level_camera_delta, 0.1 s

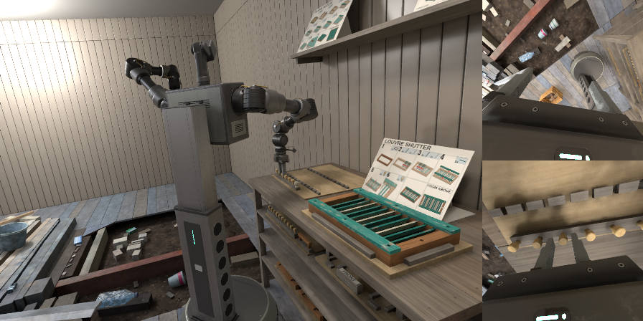R 206 503 1637, 0 100 0, 30 0 -95, 32. L -435 93 1869, 0 100 0, 84 0 -54, 110. Base. Camera 560, -3 24 97, 99 11 0

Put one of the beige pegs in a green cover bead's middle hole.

R500500500500500500468 L500500500 B500500500
